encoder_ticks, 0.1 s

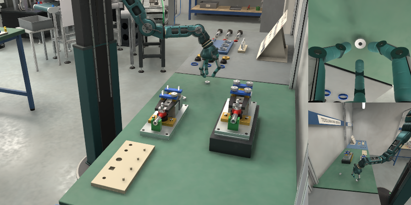R joints -46 23 69 -18 -56 -151, 441 332 59, -1 0 -100, -93 -38 1, 36, tips 0 -27 152, 23 13 152, -23 13 152. Torso joints 837. Base. Camera 1447 -1064 699, -65 63 -43, 70 71 -2
1526,2304,2832,1843,1415,332,36,0,-27,152,23,13,152,-23,13,152,837,0,0,2048

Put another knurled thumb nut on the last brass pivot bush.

1527,2304,2785,1833,1463,353,36,0,-27,152,23,13,152,-23,13,152,837,0,0,2048
